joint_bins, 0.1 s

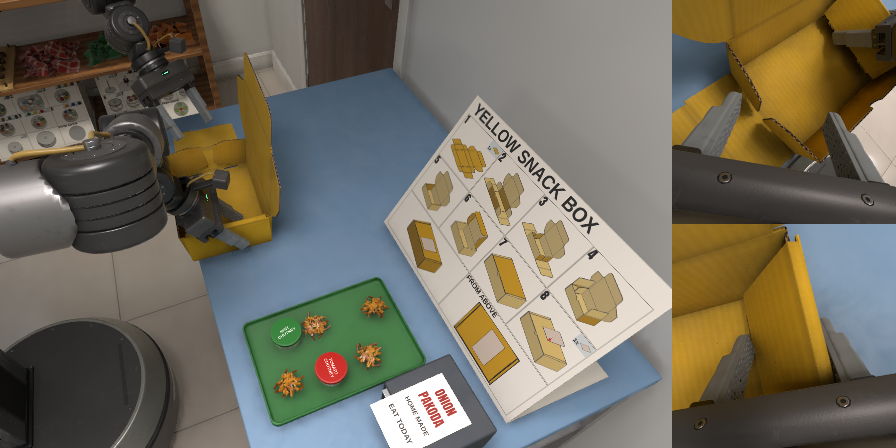R joints 91 11 -114 103 -70 -38 7, 578 -107 829, 55 -5 -83, -9 -100 0, 58. L joints 88 43 -97 112 -41 -8 -76, 555 121 920, 31 -59 -75, -80 -59 14, 74. Torso joints 694. Base. Camera 540 -703 1528, 24 59 -77, 93 -37 0

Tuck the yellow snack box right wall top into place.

128 128 128 128 128 128 128 134 124 130 129 123 135 140 111 172 128 128 128 128
